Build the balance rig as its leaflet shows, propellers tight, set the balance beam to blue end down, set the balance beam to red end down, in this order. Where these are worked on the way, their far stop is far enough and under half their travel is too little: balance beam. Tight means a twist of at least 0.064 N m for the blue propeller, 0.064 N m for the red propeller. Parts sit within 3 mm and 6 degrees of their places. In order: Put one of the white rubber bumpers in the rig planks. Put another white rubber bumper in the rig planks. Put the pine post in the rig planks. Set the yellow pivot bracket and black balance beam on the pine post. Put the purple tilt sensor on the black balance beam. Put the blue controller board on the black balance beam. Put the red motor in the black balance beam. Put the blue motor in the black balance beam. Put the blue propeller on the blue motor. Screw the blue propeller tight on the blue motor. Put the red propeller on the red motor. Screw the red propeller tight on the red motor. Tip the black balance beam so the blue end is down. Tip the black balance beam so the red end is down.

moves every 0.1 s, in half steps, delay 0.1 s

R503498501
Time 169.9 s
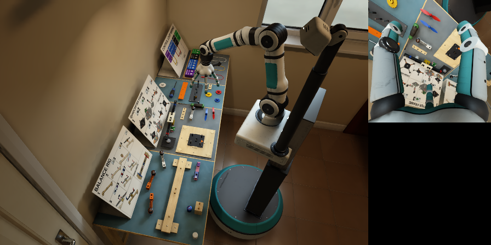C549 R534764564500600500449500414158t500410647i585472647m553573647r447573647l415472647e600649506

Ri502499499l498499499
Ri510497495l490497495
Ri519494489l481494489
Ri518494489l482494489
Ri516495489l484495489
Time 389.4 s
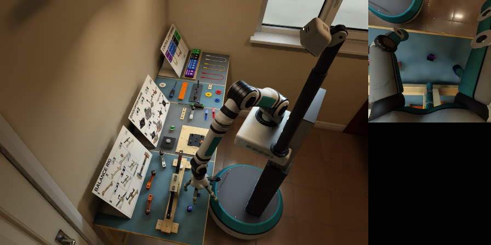C549 R526831412508600494414504450137t500426647i613464629m545562647r455563647l388463630e563681446

R500498500504524503500t500504500m493491500r507491500
R498498501505524504500t500505500m493491500r507491500
R498498501505524504500t500507500m493491500r507491500
R500498500504524503500t500507500m493491500r507490500
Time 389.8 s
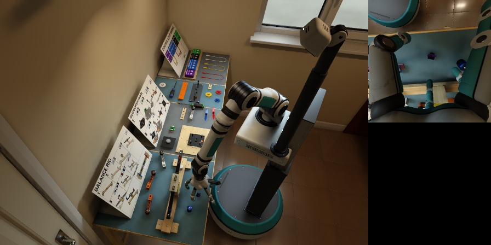C549 R526831412504600496406503467115t500431647i613464629m537551647r462552647l388463630e564680446

R500500500504524503500t500508500m493490500r507490500
R500498500505524504500t500508500m493490500r507490500
R500498500505524504500t500508500m493490499r507490500
R500500500504524503500t500508500m493490495r507490496
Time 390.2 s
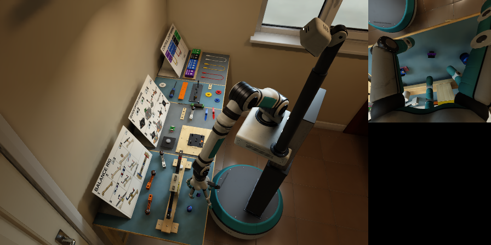C549 R525831411501600499401501485090t500441647i613464629m529540647r470541647l388463630e565680445

R496506500501520502500t500509500m493490491r507490491
R491510500501516502500t500510500m494491489r507491488
R488512499500516500500t500511497m494492490r506492489
R487512497500516500500t500511493m498497494r502497494
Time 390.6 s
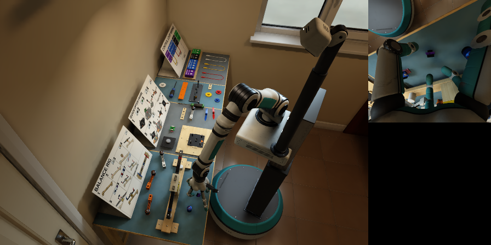C549 R523833411500600500400500500062t500452647i613464629m520528637r480528637l388463630e564682444

R487510497500514500500t500511490m498497498r502497498
R487510497500514500500t500511489
R488512499500512500500t500505494m499498500
R492516502498508501500t500503496
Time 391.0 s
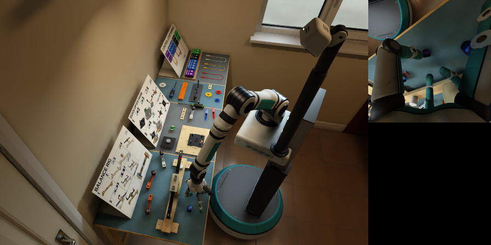C549 R520836410501600500401501511047t500467635i613464629m518524633r482525633l388463630e562685443

R495516503498506501500t500502499
R497512504501504502500t500503499
R499508503t500500501i499500501m498499499r501498499
R501506502500502500500t500502499i496501503m497497498r503496498l502501501
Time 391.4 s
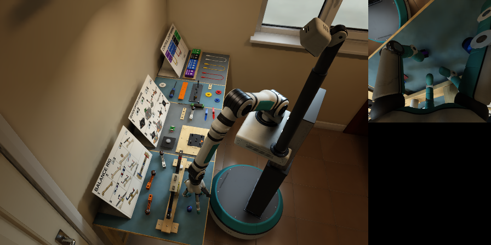C549 R519839411500600500401500515044t500469633i613464629m518524633r482524633l388463630e560688442

Ri500500501m500501500r500500499l499500499
R501500502t500501498m500499499r501499499l499500499
Rt500504498i498501502m499498499r501498499l500500499
Rt500500501i501500499m501501501r499501501l496499496
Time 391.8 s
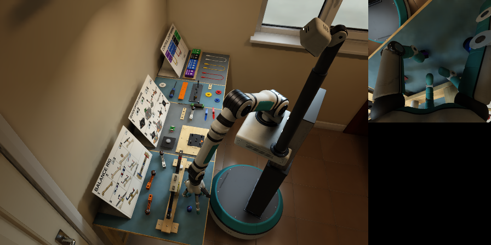C549 R519840411500600500401500516041t500471632i612464630m516523632r484522632l390464632e560689442

Rt500500501l496499496
R500500500l494498494
R500502500t500499500l496499496
R500504500
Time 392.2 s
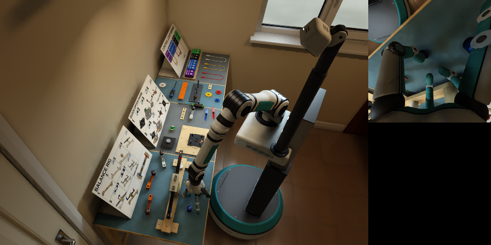C549 R518841411500600500401500516042t500471633i613464629m517523633r483523632l390464632e560689442

R500504500
R502504499
R504504500
R506504499
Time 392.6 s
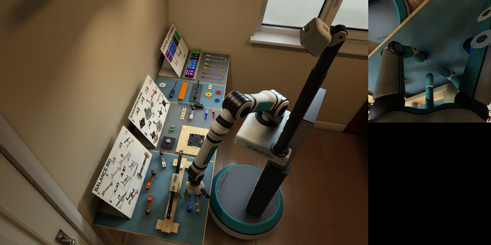C549 R518842410500600500401500516042t500471633i613464629m517524633r483523632l391465632e559690442

R509504500
R508504498
R508502498
R506500499
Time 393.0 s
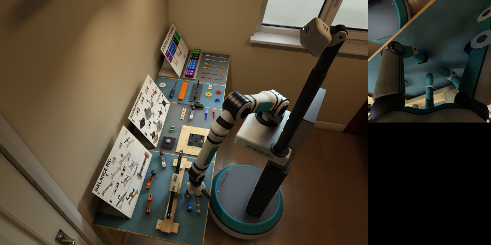C549 R520843410500600500401500516042t500471632i613464629m517524633r483523632l391465632e559691441

R504500500
R504500500
hold
hold
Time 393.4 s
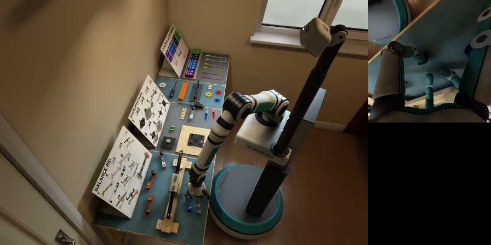C549 R520843410500600500401500516042t500471632i613464629m517524633r483523632l391465632e559691440

hold
R503496501
R504494500
R506492499500502500500
R509490500500506500500
R511494499500514500500
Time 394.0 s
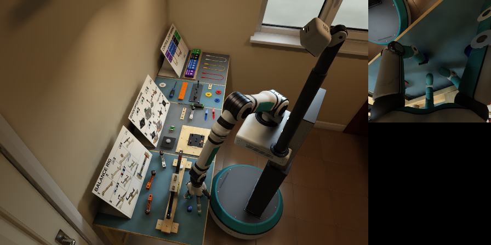C549 R521842409500600500401500517042t500471632i613464629m517524633r483523632l391465632e560690440

R512498501500520500500
R514498502500522500500
R514496502500520500500
R513498500500520500500
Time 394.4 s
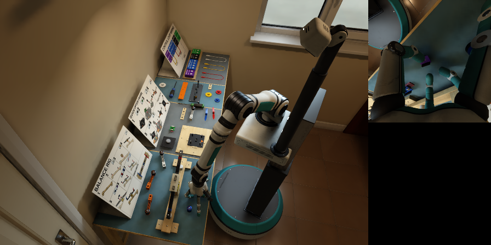C549 R523842409500600500405500530042t500471632i613464629m517524633r483523632l391465632e561689440

R511502499500520500500
R510506497500516500500
R510508497498514501500
R508506498
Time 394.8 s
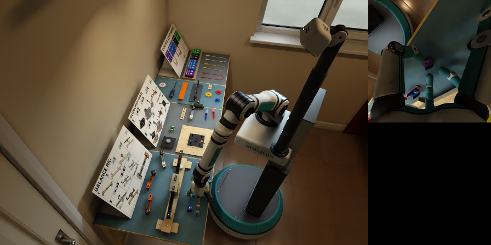C549 R526843409501600501410500543042t500471632i613464629m517524633r483523632l391465632e562689439

R505506502500502500500
R502506504
R501504502
hold
